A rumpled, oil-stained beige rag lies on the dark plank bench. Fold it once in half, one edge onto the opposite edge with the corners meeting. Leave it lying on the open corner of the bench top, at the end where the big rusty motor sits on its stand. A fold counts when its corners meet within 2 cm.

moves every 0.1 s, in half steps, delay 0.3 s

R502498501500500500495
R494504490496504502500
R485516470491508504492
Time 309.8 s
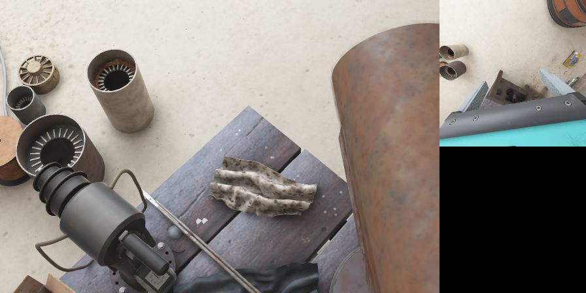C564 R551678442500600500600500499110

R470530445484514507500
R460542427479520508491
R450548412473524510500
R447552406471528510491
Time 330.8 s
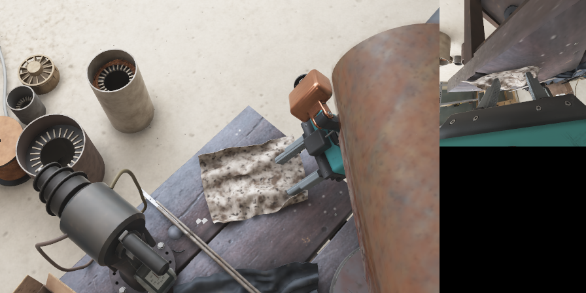C564 R506735345429567477528497404064

R508498479
R505498484498500499497
hold
hold
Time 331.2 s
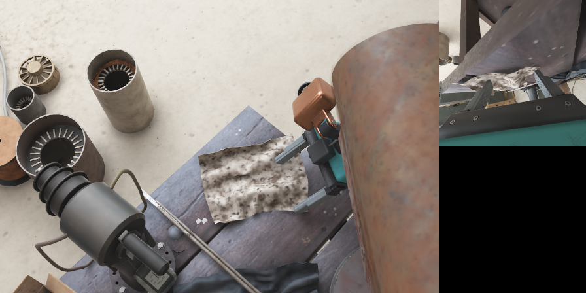C564 R508735341429567477528497404089

hold
hold
hold
R502478501
R501462503500500500490
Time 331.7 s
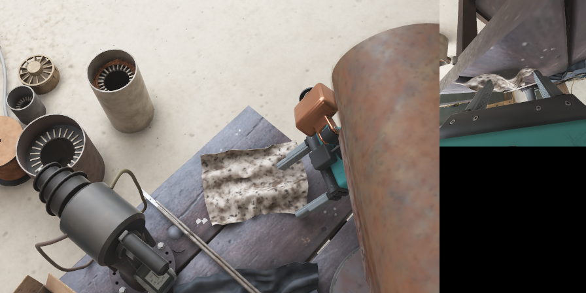C564 R508735340429567477528497404086

R492456502500500500490
R482464503500500500460
R483480501498500499460
R490488501498498499460
R499494502500498500472
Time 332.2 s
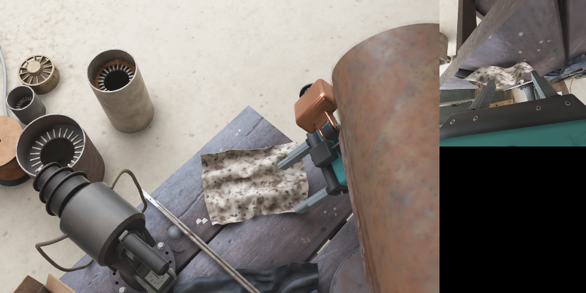C564 R507730340429567477528497404065

hold
R502496501
hold
hold
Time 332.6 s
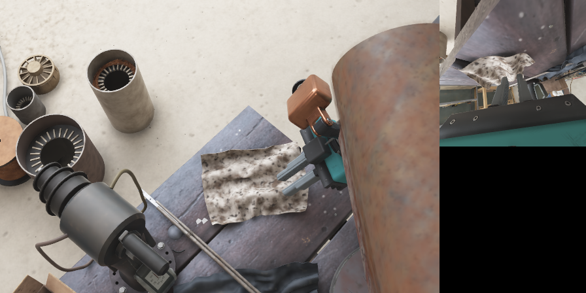C564 R505729340430567476529496404004

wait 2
R503508499
R505522496499500502500
R504532493
R504534493
R505522496
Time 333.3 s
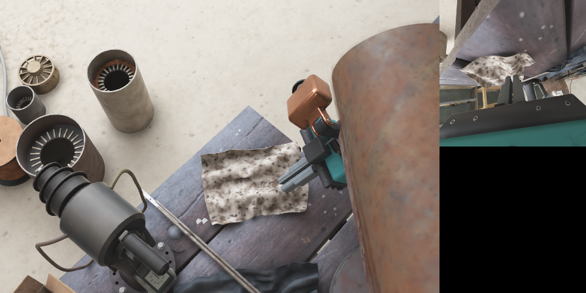C564 R505730340430567476529496404004

hold
hold
hold
hold
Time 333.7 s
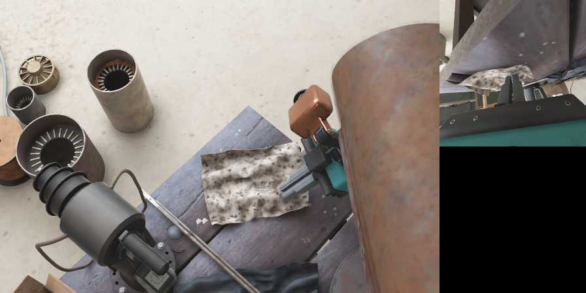C564 R506735338429567476529496404004

hold
R499498502500498500500
hold
R501498498500498500512
R503498490
R506498485500500500523
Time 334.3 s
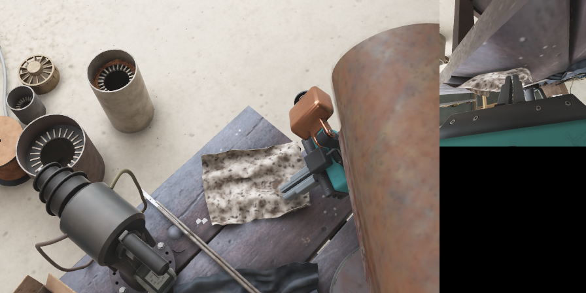C564 R506735338430567476530496405004

R507500484
R507500484500500500512
R507498484
R504500489
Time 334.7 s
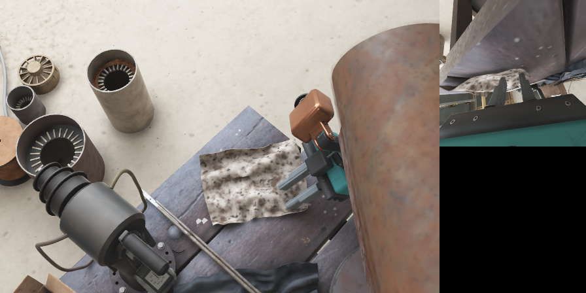C564 R507735336430567475530497405027

R504500493
hold
hold
hold
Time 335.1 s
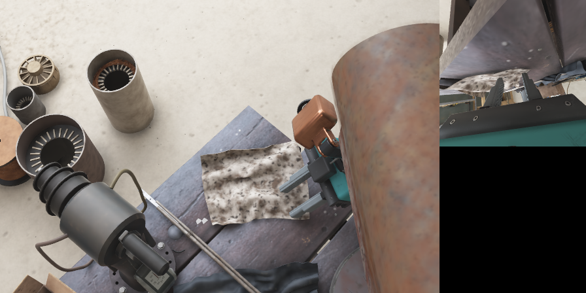C564 R507735334429567476530497405039

R503500499501500498500
R504500498504500500500
R505500496505500499500
hold
R502500501501500498493
R501500505
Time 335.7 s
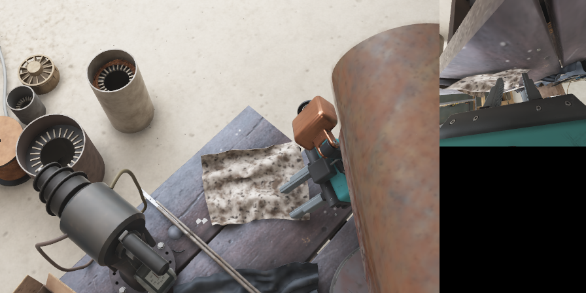C564 R507735334429567477530498405039

R500500507500500500490
R499500509500500500492
R500500507
hold
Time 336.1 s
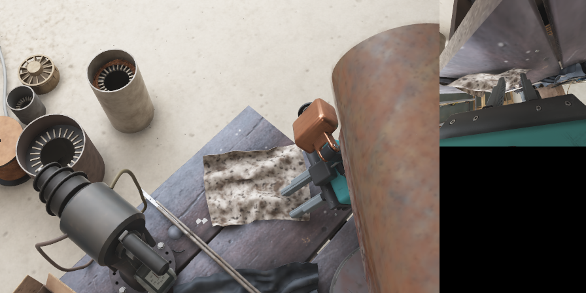C564 R507735334430567477530499405028

hold
hold
R501500503500500500493
R501500505
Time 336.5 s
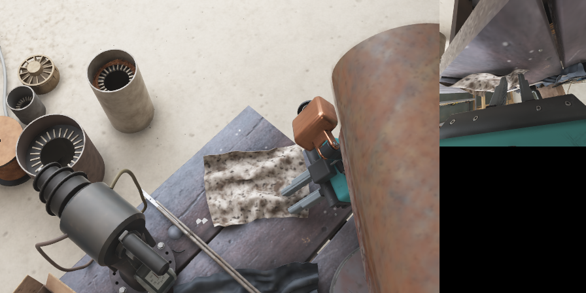C564 R507735334430567477530499405024

R500500507502500501493
hold
R501500503500500500497
R501500503500500500500
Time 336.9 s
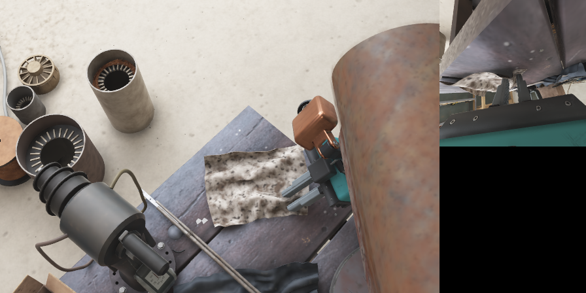C564 R507735335429567477530500405010

hold
hold
R502498501
hold
hold
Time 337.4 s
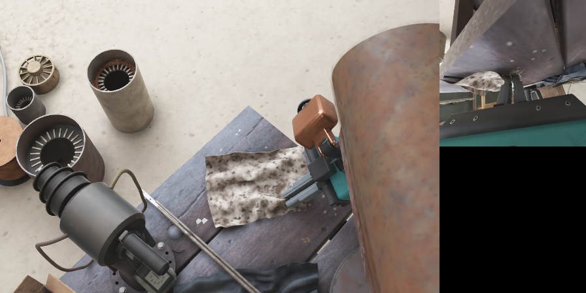C564 R507735335429567478530500405006

R502500501
hold
hold
R502498501
hold
hold
hold
R502500501
hold
R502498501
hold
hold
R502500501
hold
hold
R502498501
hold
hold
R502500501
hold
R502498501
hold
hold
R502500501
hold
R502498501
hold
hold
R502500501
hold
hold
R502498501
hold
hold
hold
R502500501
hold
R502498501
hold
hold
R502500501
hold
R502498501
hold
hold
R502500501
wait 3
R502496501500500500520
R502494501
R502492501
R501488503500498500500
